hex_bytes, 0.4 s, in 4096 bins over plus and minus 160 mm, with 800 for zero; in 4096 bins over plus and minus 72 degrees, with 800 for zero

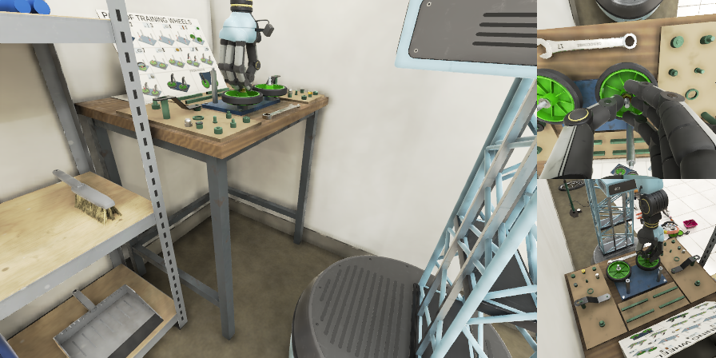R -74 122 813, 0 100 1, -62 0 -78, 11, tips 0 -16 176, 30 4 177, 0 18 180, -30 4 177. Base. Camera 1012, 2 49 87, 100 -3 0

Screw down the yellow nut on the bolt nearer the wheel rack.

800800800800800800CB78007438118008BE8018008957FD8008B5801800800800
